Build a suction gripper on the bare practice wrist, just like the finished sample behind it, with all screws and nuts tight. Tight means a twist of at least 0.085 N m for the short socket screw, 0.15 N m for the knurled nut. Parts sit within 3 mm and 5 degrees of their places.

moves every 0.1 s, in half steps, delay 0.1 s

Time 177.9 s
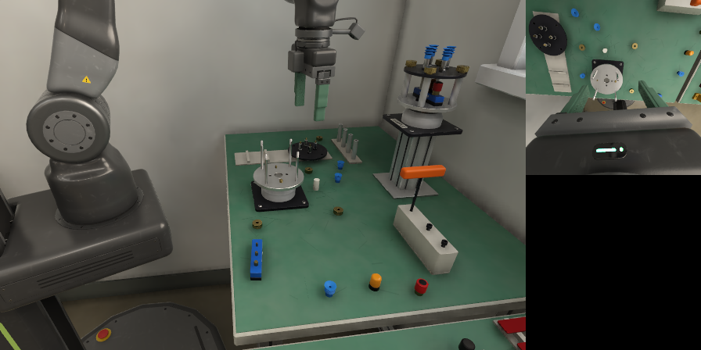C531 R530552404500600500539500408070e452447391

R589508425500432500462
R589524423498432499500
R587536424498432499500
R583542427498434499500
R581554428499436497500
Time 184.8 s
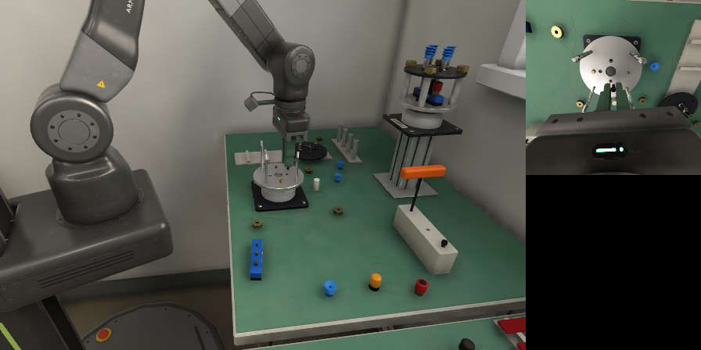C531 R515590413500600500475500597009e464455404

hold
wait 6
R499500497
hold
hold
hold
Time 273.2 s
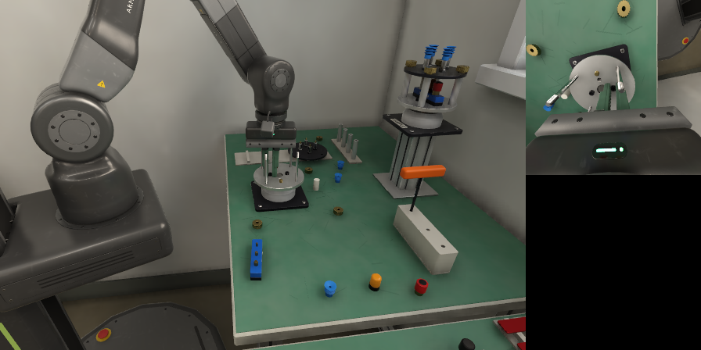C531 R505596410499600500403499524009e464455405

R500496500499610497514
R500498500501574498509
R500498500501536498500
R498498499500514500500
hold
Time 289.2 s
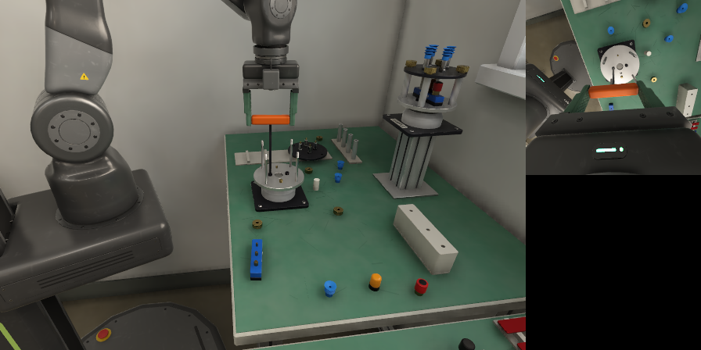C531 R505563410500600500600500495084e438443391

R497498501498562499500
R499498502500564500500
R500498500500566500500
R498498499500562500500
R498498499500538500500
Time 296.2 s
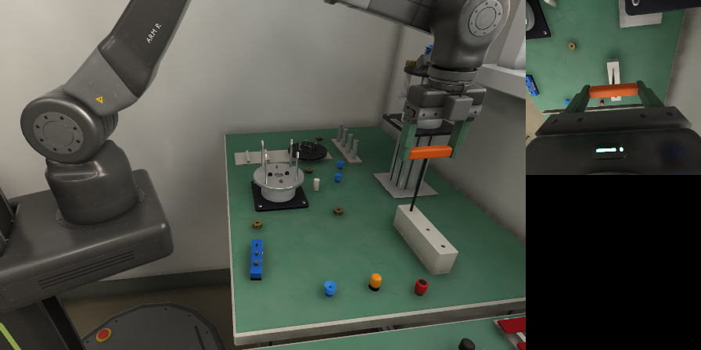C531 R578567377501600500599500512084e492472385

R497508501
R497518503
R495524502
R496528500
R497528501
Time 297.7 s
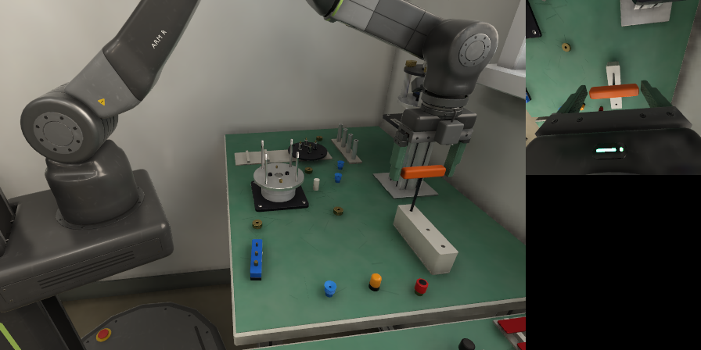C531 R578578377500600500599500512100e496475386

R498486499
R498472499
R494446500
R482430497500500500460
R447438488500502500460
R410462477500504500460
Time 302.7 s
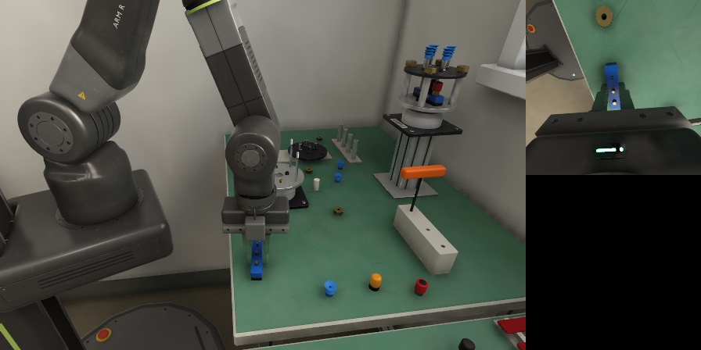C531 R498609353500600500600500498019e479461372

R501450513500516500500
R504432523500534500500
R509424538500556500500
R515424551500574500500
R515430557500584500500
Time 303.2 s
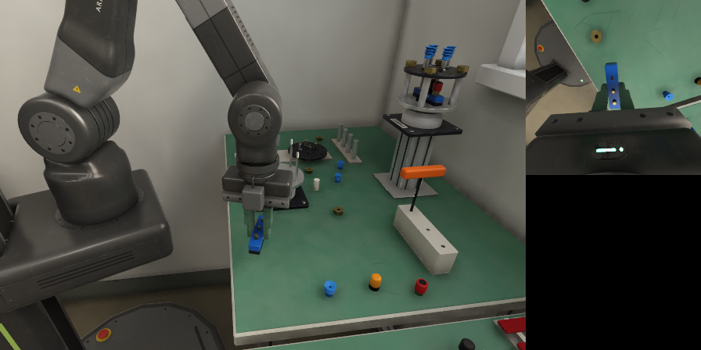C531 R500593360500600500594499465019e461450378

R511440560502590501500
R511450562502592501500
R510456564500592500500
R510462564500594500500
R511464562502594501500
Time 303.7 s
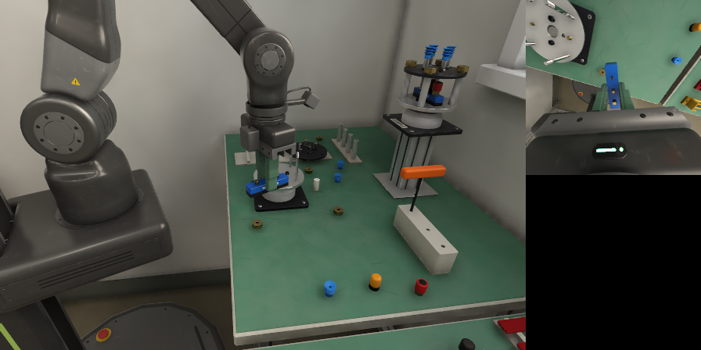C531 R503578376500600499535499407019e447445384

R511464560503594499500
R510466559500594500500
R509472561500594500500
R511480562503594499500
R513490561503596499500
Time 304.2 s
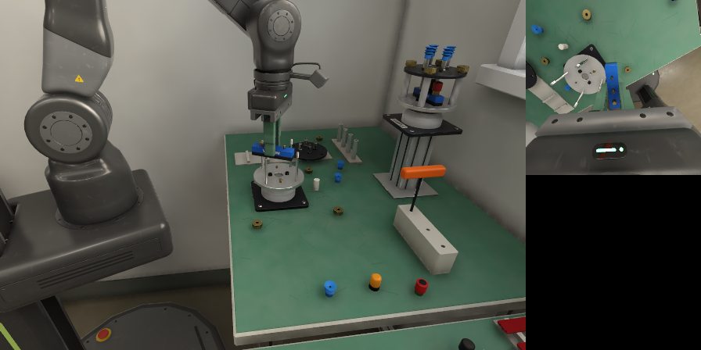C531 R506569393500600499449499414019e442444388

R513500561502596501500
R513518563500592500500
R513538556500586500500
R509566538501560498500
R504584517503532499500
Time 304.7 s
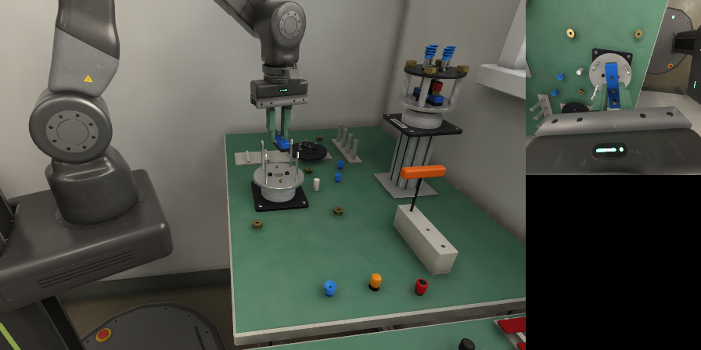C531 R510575409499600500402499480019e452448397

R500574504502514501500
R497550501500504500500
R496526500
R496512499
hold
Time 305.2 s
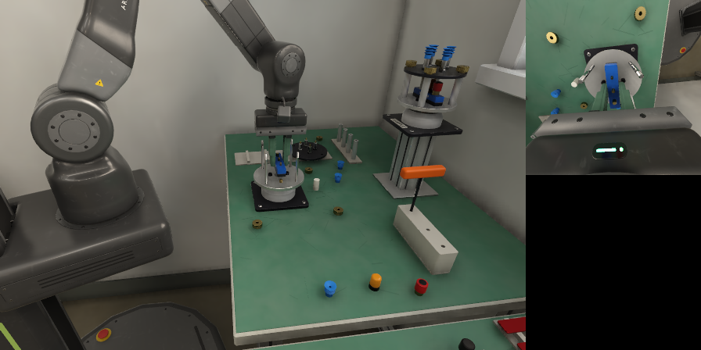C531 R510590411499600500401499489019e461453403

hold
R498500499
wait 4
R498498499
hold
R497498497
hold
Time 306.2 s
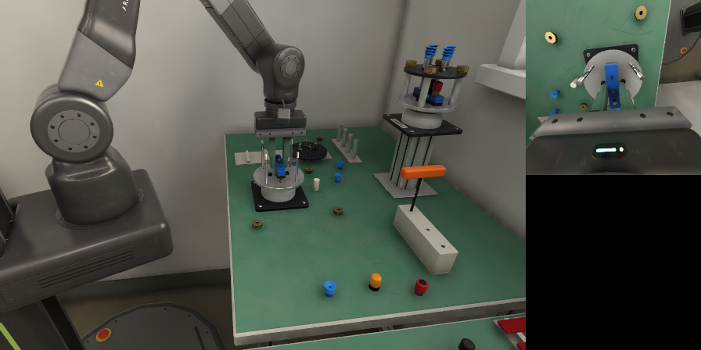C531 R510590411499600500401499489019e461453403

hold
hold
R499504502498500499500
R501508503
R499506502499500497500
R498504499
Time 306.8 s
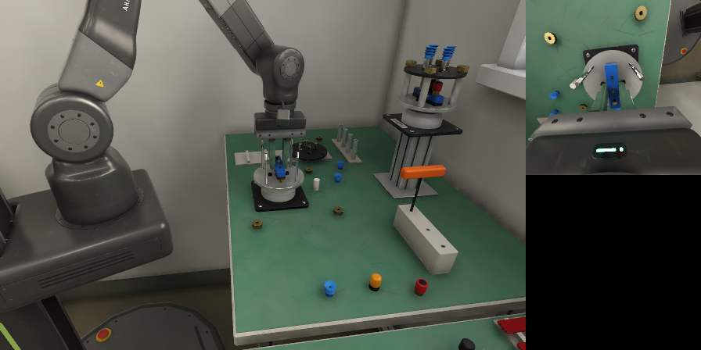C531 R510592411500600499401500489019e462454404

hold
R498502499
R500502500
R501502498
R501502498
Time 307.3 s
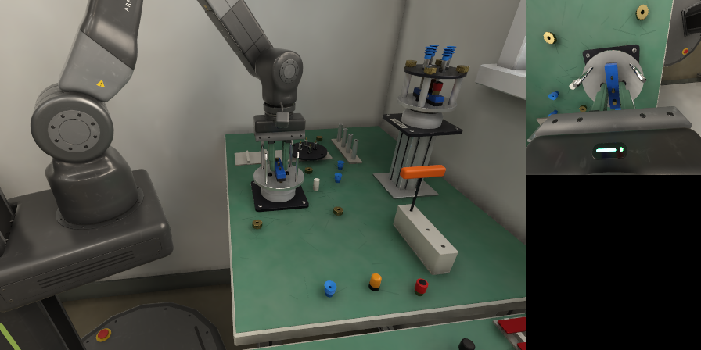C531 R510593411500600499401500489019e463454404

R500502500
hold
R498500499
R498500499500500500500
hold
hold
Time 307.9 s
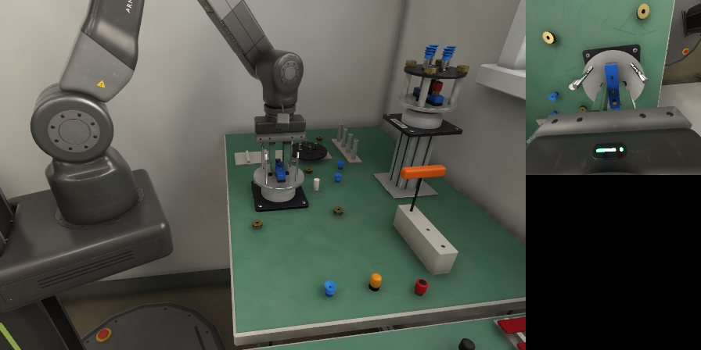C531 R510593411500600499401500489019e464455405

R498502499
R498506499
R498506499
R498506499
hold
hold
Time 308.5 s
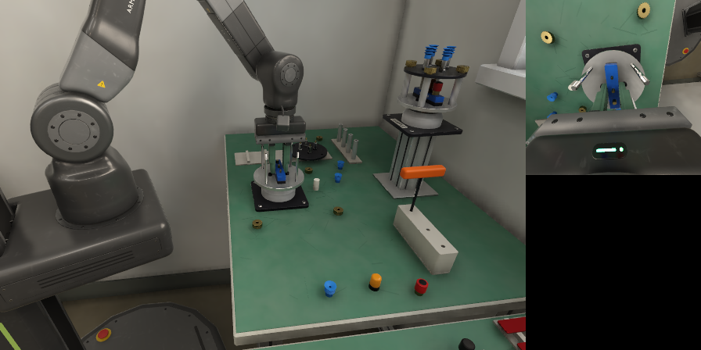C531 R510594411500600499401500489019e464455405

R499502497
R499498497
R499496497
R499494497
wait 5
R499496497498500499515
R498498499498500499510
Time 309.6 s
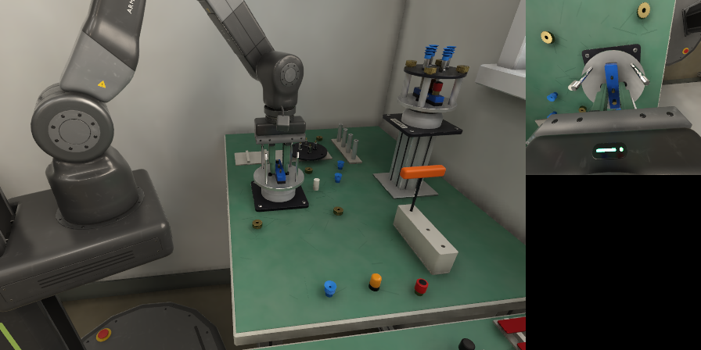C531 R510594411500600499401500489019e464455405

hold
hold
hold
hold
hold
hold
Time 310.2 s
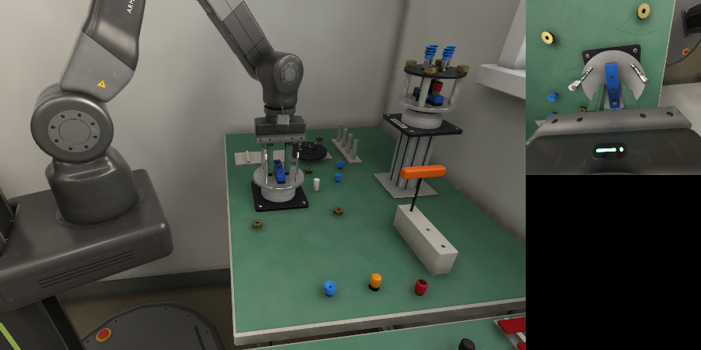C531 R510594411500600498401500489029e464455405

R498488499
R498474499
R502452501500502500500
R509432504500504500503
R528416511502508501500
R549416517502514501500
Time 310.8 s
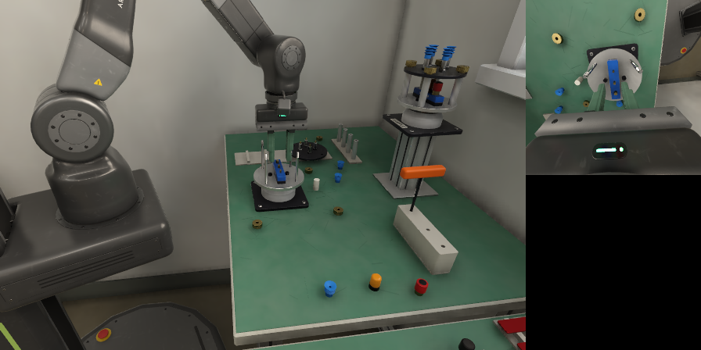C531 R512582412500600499400500492031e455450400

R574456520500520500496
R588504521500526500500
R578558519502522501500
R553592512502514501506
R528600504501508498500
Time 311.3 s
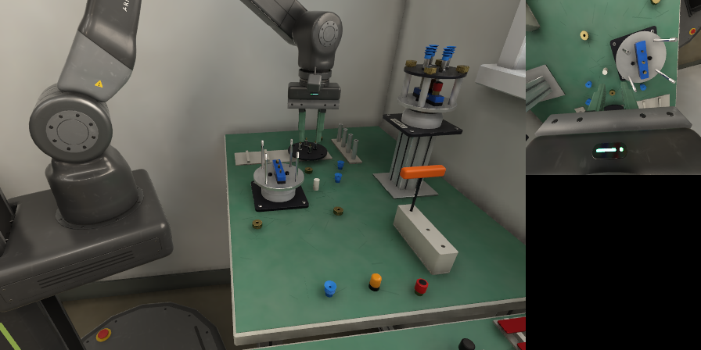C531 R531582417499600500401499510028e471459405

R511590498501506498500
R501570496
R501550498
R500528500
R500512500
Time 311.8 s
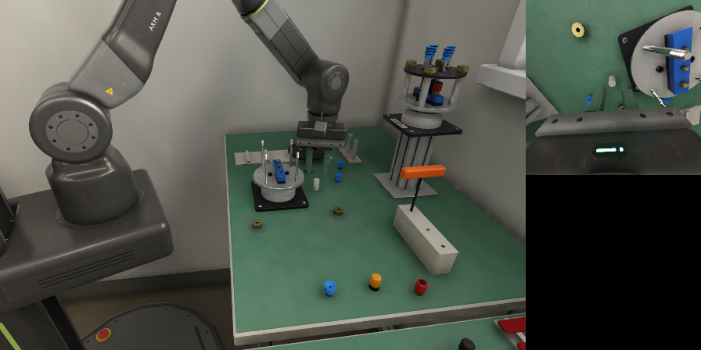C531 R535601417499600500401499514028e481468410

R498504499
R498502499
hold
hold
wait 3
R500502500
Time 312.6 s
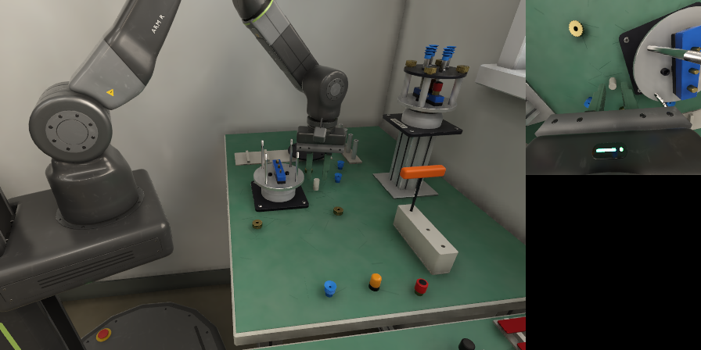C531 R535603417499600500401499514028e482468410

R500508500
R500516500
R500522500
R498520499
R498514499500500500472
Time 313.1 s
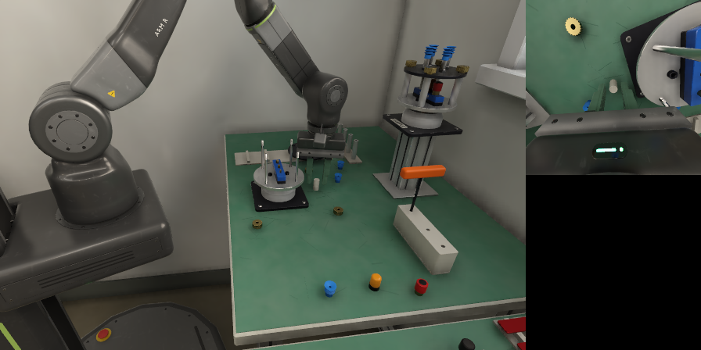C531 R535607417499600500401499514028e485471411

R499508497
hold
R498500499
hold
hold
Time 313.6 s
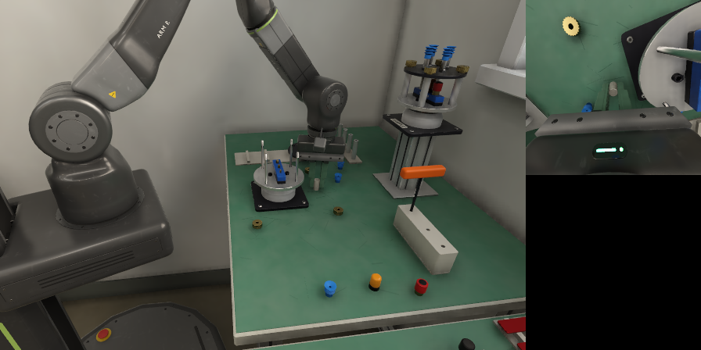C531 R535608417499600500401499514013e485472411

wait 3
R498488499
R499472497
R494448498
R490426498500498500500
R484404498500496500500
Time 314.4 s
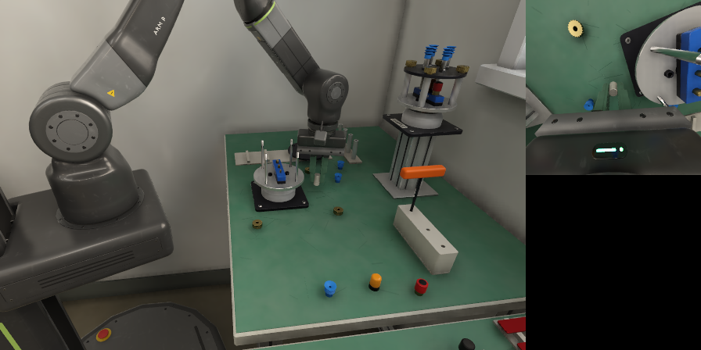C531 R535600417499600500401499514013e479466408

R475390497500494500500
R460386498500490500500
R445394498500484500500
R423424499500480500500
R406464499499476502500
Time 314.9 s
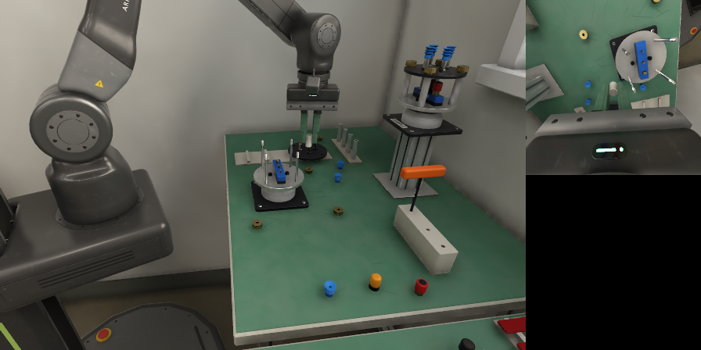C531 R524572416500600501400500503013e455450399

R419522499499480502500
R445566498499486502500
R475572499
R491552501500498500500
R498530499
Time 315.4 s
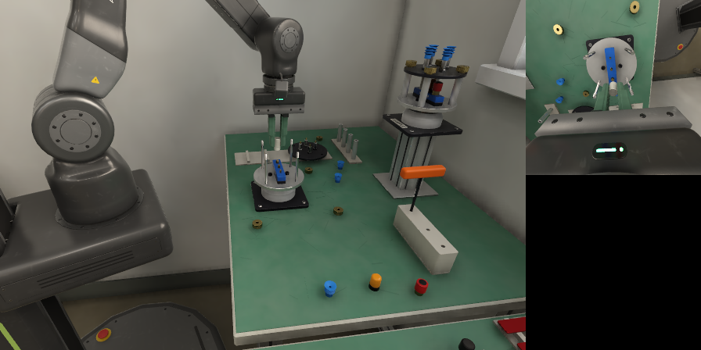C531 R509582416499600500401499490013e455450402

R500514500
hold
R500500500
hold
hold
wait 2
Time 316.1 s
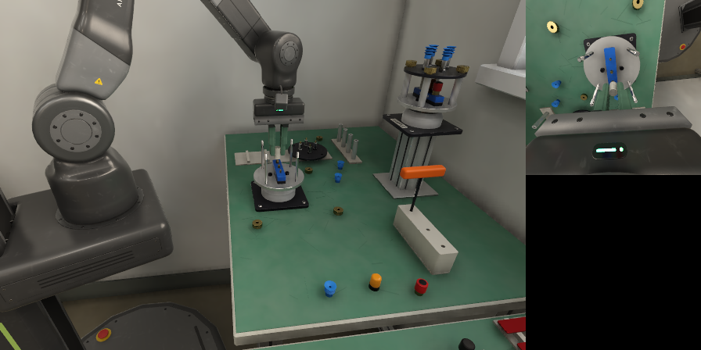C531 R509585417499600500401499490013e457451403

hold
R500502500
R500506500498498499500
R500506500
R500504500
R498504499
hold
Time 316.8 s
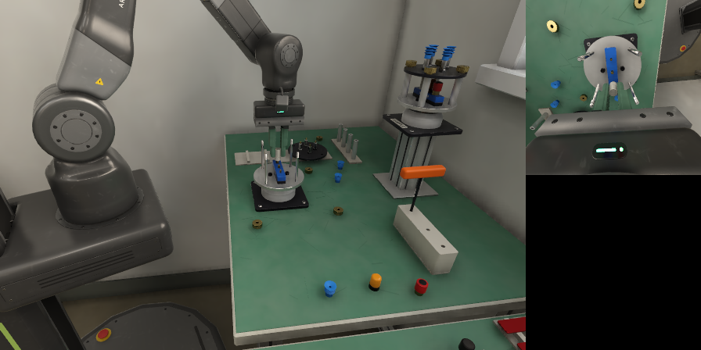C531 R510586417500600499401500489013e458452404

R498502499
hold
R500502500
R498502499
hold
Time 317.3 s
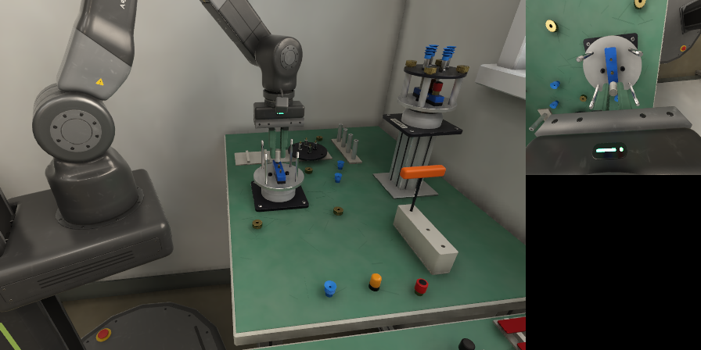C531 R510587417500600499401499489013e459453405

hold
hold
R498504499
R499508497
R498508499
R498506499
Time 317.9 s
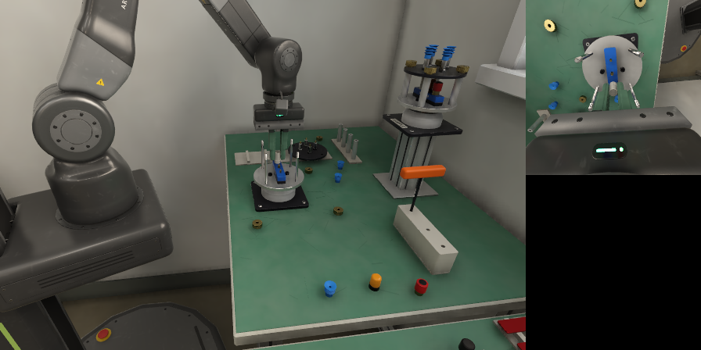C531 R509588417500600499401500489013e459453405

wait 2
R499502497
R499498497
hold
R499496497
hold
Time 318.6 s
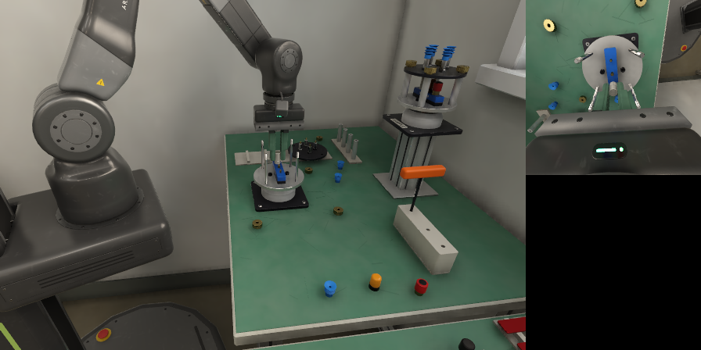C531 R509588417499600500401499489013e459453405

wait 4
R498496499500500500514
R500496500500500500511
hold
hold
hold
R496500499
hold
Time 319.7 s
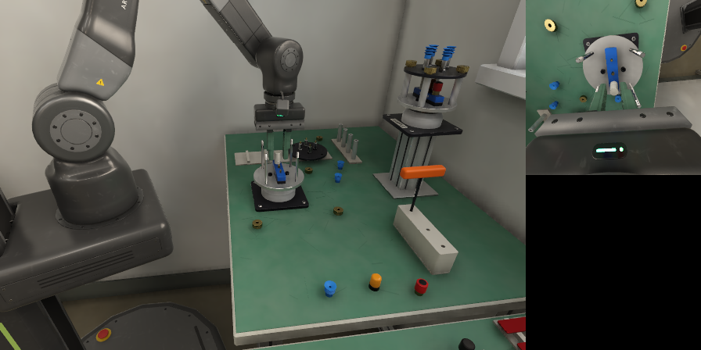C531 R510588417500600499401499489024e459453405

hold
hold
R500488500
R501472498
R501450492
R505432482500502500506
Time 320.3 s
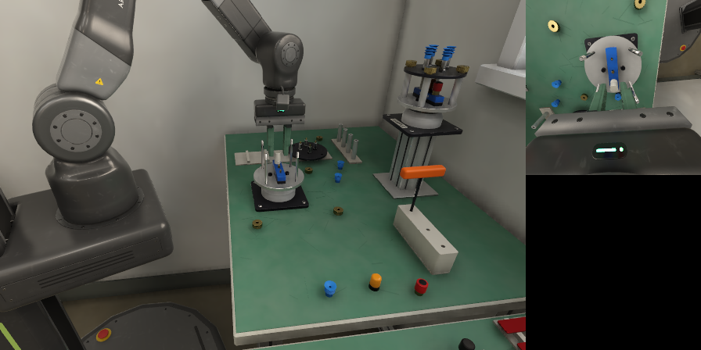C531 R510582416500600499401499489024e455450402

R521432450
R538448418
R549476399
R553498394
R552514391
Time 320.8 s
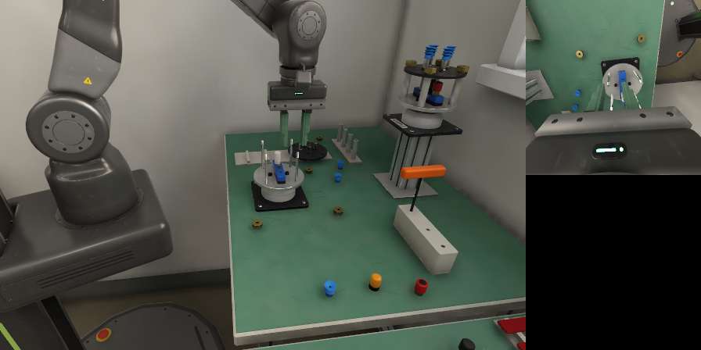C531 R520572395499600500401499490030e455448391

R551524389
R554530392
R557532395
R556536397
R554540398
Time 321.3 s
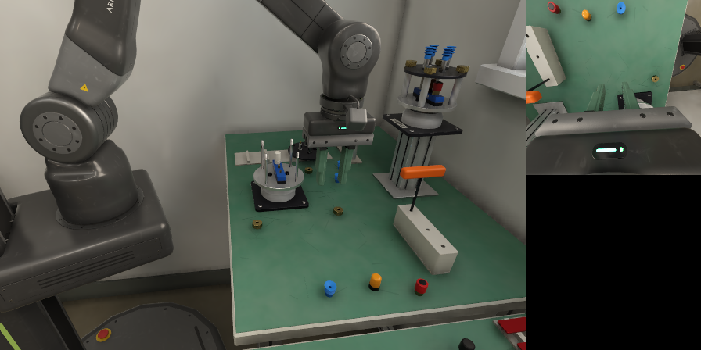C531 R535579366499600500401499490030e472456380

R552550402
R549558405501500498500
R541566415
R531566430
R518558458
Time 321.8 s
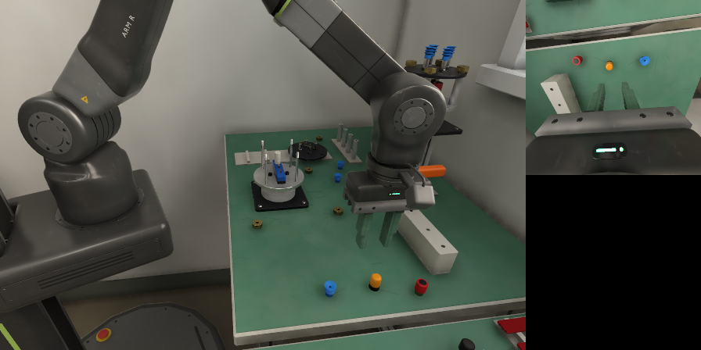C531 R548595341499600501401499490030e489469367

R507546481
R500530494
R498514499
R496506500
hold
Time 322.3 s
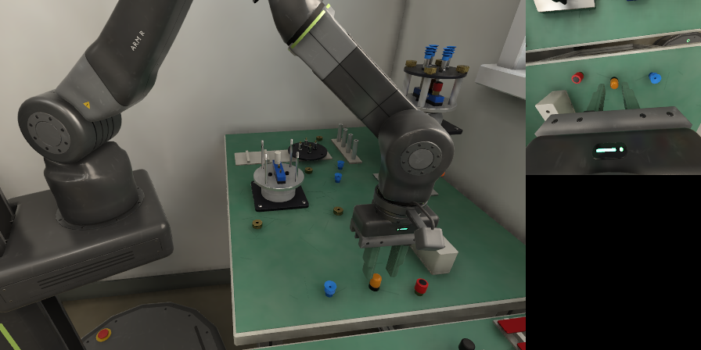C531 R549603339500600500401500490030e494474365

R497500501
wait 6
R497498503
hold
hold
hold
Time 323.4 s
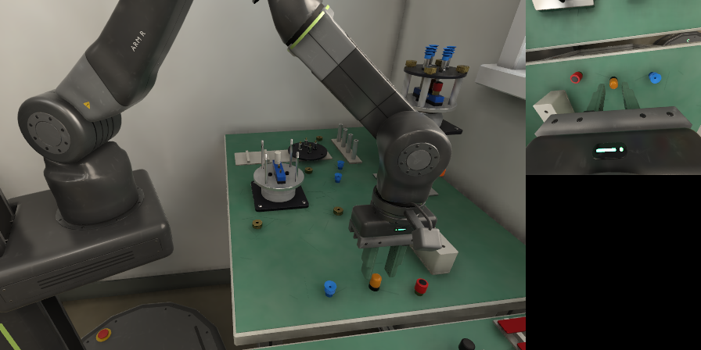C531 R549603339500600500401500490030e494474365

R498504499
R498510499
R498516499
R498518499
R497516501
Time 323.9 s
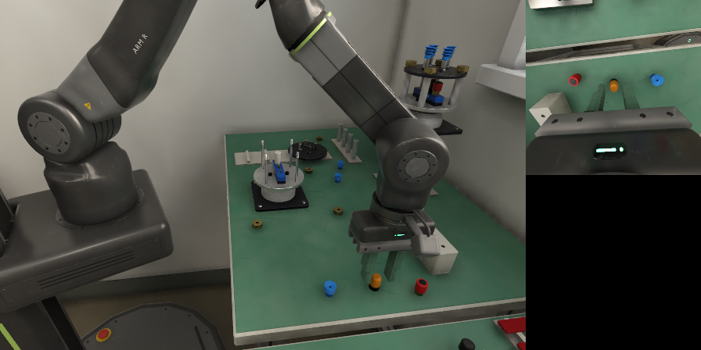C531 R549607339500600500401500490030e496476365

R497512503500500500470
R497508503
hold
hold
hold
